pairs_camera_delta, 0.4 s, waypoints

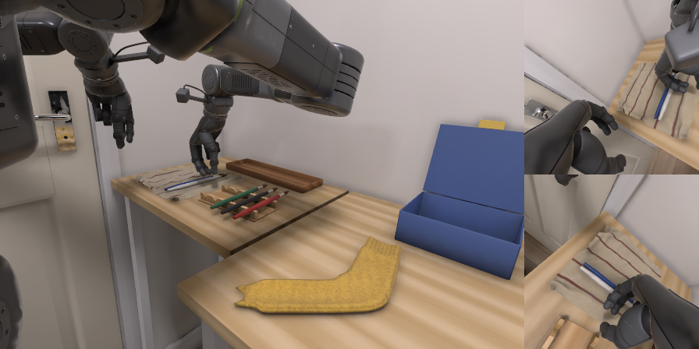R -135 -13 750, 22 97 9, -72 11 68, 18, tips 15 30 124, 24 64 126, 6 63 125, -10 40 66, -21 39 59. L -299 -76 626, -4 95 30, 26 30 -92, 38, tips 15 -20 125, 24 -73 126, 6 -73 125, -10 -41 66, -22 -39 59. Base. Camera 273, 3 -95 -30

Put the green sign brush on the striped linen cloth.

R: position x=+84 y=+25 z=-81 rotation rx=+12.2 ry=-7.1 rz=+13.4 grip=-1 thumb thumb_x=+0 thumb_y=+0 thumb_z=+0 index index_x=+0 index_y=+0 index_z=+0 middle middle_x=+0 middle_y=+0 middle_z=+0 ring ring_x=+0 ring_y=+0 ring_z=+0 little little_x=+1 little_y=+0 little_z=+0 | L: position x=+0 y=+0 z=-1 grip=-1 thumb thumb_x=+0 thumb_y=+0 thumb_z=+0 index index_x=+0 index_y=+0 index_z=+0 middle middle_x=+0 middle_y=-1 middle_z=+0 ring ring_x=+0 ring_y=+1 ring_z=+0 little little_x=+0 little_y=+0 little_z=-1 | base forward=+0 left=+0 turn_left=+0.0
